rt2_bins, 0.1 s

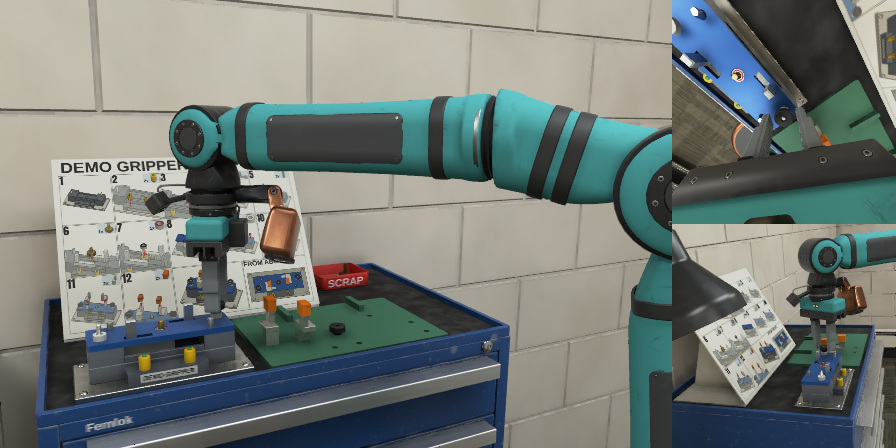R 586 274 78, 0 0 -100, 79 -61 0, 33. Camera -133 594 323, 79 -58 -18, -59 -81 1

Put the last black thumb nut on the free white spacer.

0 126 120 134 128 128 157 178
